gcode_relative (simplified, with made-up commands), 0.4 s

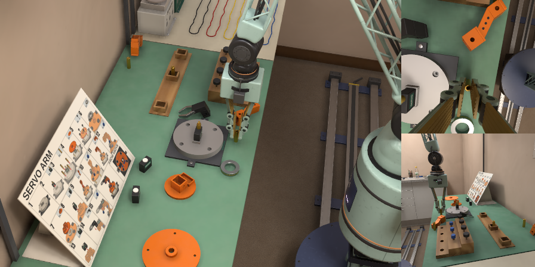R 529 -61 53, 0 0 -100, -100 0 0, 13. Base. Camera 419 1253 1339, 12 -70 -71, -98 -21 4

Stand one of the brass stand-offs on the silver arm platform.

G91 G1 X8.6 Y3.3 Z55.0 A0.0 B-0.1 C0.7 S0.1
